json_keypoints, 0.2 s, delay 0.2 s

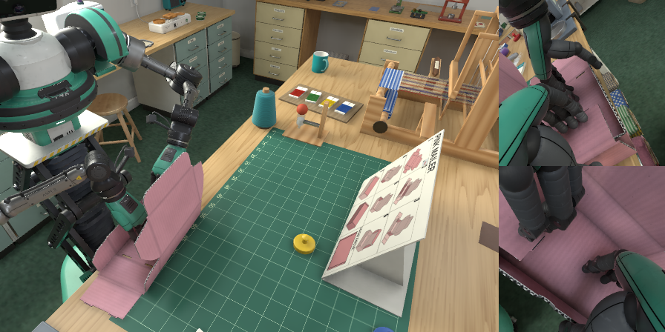R 394 -92 922, -38 -9 -92, 90 21 -39, 76, tips 20 20 125, 21 106 124, 5 117 123, -12 107 121, -28 103 103. L 400 45 953, 1 -6 -100, -18 98 -6, 50, tips 15 -14 125, 21 -79 126, 4 -80 126, -12 -80 122, -28 -82 109. Base. Camera 949 -414 1615, -39 66 -64, 85 53 3
{"right": {"points": [438.5, -81.8, 1032.5, 350.3, -102.7, 940.3, 436.8, -82.1, 903.2], "thumb": [20.1, 20.0, 124.7], "index": [21.5, 105.7, 124.2], "middle": [4.6, 116.9, 123.1], "ring": [-12.3, 106.5, 121.4], "little": [-28.0, 103.3, 102.9]}, "left": {"points": [398.5, 52.0, 1073.2, 393.7, 79.0, 951.2, 406.1, 10.0, 955.7], "thumb": [15.2, -14.2, 124.5], "index": [20.9, -79.4, 125.6], "middle": [3.6, -79.6, 125.7], "ring": [-12.1, -80.2, 121.9], "little": [-27.6, -82.0, 109.0]}, "base": [0.0, 0.0, 0.000]}

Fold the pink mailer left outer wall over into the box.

{"right": {"points": [440.5, -83.0, 1022.4, 347.7, -104.8, 934.7, 433.3, -84.4, 893.0], "thumb": [20.1, 19.2, 124.2], "index": [21.7, 106.0, 124.0], "middle": [3.9, 115.2, 124.2], "ring": [-12.2, 106.2, 121.4], "little": [-28.3, 104.3, 102.1]}, "left": {"points": [405.4, 48.5, 1057.9, 399.7, 80.9, 937.2, 412.2, 11.3, 938.6], "thumb": [15.3, -14.3, 124.5], "index": [20.8, -79.4, 125.7], "middle": [3.3, -80.3, 125.7], "ring": [-12.1, -80.3, 121.9], "little": [-27.7, -81.5, 109.6]}}
